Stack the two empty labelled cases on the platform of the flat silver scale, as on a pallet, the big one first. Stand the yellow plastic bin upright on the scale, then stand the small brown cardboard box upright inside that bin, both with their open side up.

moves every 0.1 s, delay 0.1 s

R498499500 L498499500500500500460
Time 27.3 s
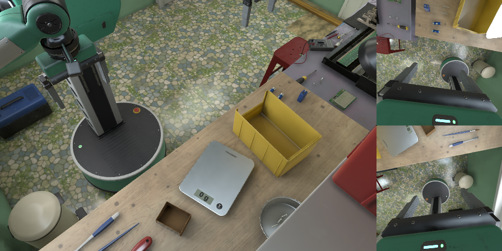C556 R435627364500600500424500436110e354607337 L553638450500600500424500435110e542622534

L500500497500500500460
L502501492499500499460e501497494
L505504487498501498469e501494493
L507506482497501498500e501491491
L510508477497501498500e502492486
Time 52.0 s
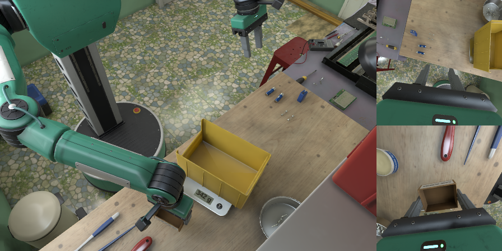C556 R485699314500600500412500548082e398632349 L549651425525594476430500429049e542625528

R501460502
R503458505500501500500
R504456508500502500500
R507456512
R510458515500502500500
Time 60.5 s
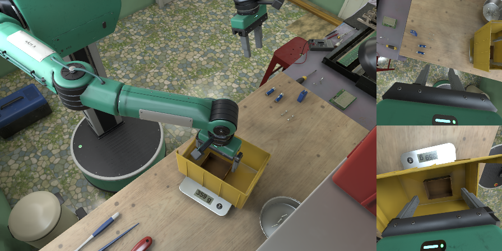C556 R518691353500600500417500556110e427629374 L549651425525594476430500429049e543625528

R497458500
R496458500
R493457500
R486457500
R477459499
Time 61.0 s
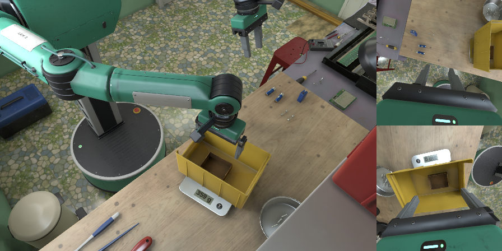C556 R517670353500600500417500556110e426618372 L549651425524594476430500429049e543625528

R467465497
R460472494
R455479493
R453484494
R453488495
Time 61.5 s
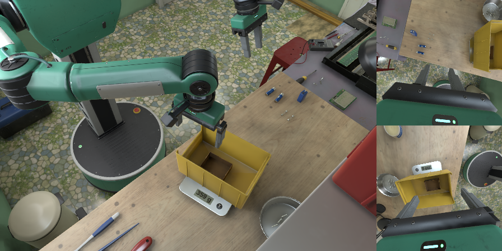C556 R501653351500600500417500556110e408608357 L549651425524594476430500429049e543625528

R454490496
R456493496
R457495495
R459497495
R462498495
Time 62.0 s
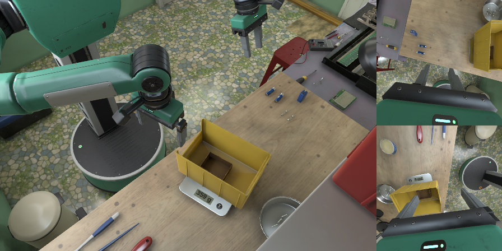C556 R478648349500600500417500556110e386606344 L549651425524594476430500429049e542625528

R465498496
R469497497
R472497497
R475498497
R479499498
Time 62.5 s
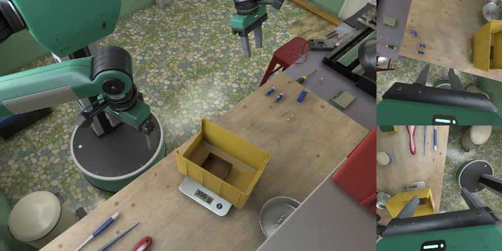C556 R462647347500600500417500556110e369606339 L549651425524594476430500429049e542625528

R484499499500500500500
R491499499
hold
R499499500
hold
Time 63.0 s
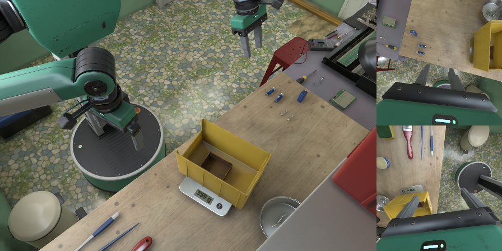C556 R455647346500600500417500556110e363607338 L549651425525594476430500429049e543625528

hold
hold
hold
R500499500
hold
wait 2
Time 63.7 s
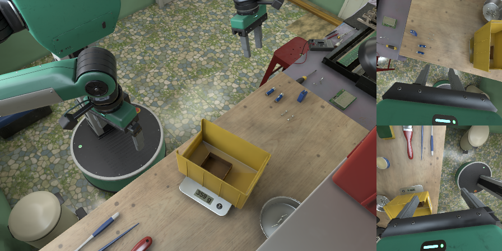C556 R456647346500600500417500556110e364607338 L549651425525594476430500429049e543625528

hold
hold
hold
hold
hold
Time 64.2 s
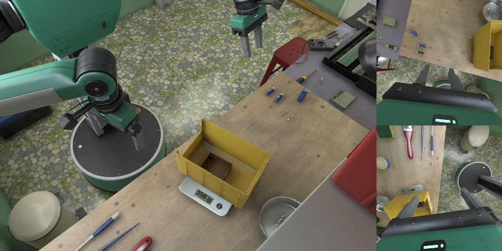C556 R456647346500600500417500556110e364607338 L549651425525594476430500429049e542625528

hold
hold
hold
hold
hold
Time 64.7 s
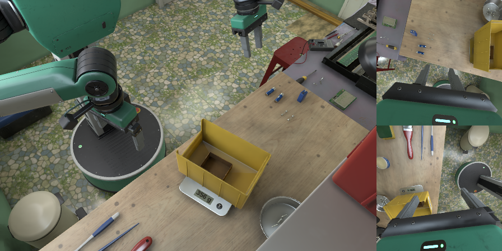C556 R456647346500600500417500556110e364607338 L549651425525594476430500429049e542625528

done
